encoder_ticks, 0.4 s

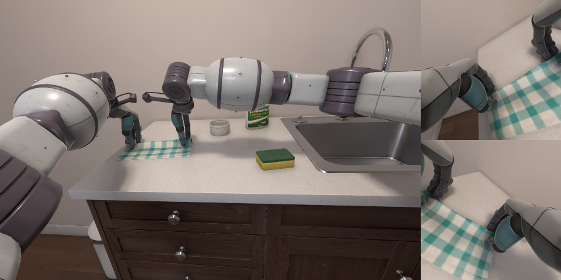R joints 115 38 -78 85 46 -90 79, 924 -234 936, 1 -1 -100, 82 -58 1, 27, tips 21 34 153, 30 81 154, 6 81 154. L joints 114 2 -60 37 65 -63 -7, 1041 -81 937, 1 0 -100, -81 59 -1, 27, tips 21 -34 153, 30 -82 155, 6 -81 154. Torso joints 350. Camera 306 100 1210, 74 -55 -38, -62 -78 -7
3360,2475,1161,3013,2572,1023,2949,27,21,34,153,30,81,154,6,81,154,3347,2072,1361,2469,2789,1335,1971,27,21,-34,153,30,-82,155,6,-81,154,350

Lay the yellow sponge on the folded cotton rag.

3362,2470,1164,2988,2573,1034,2931,27,21,34,153,30,82,154,6,82,154,3370,2027,1371,2376,2800,1349,1926,26,21,-34,153,30,-81,155,6,-81,154,350
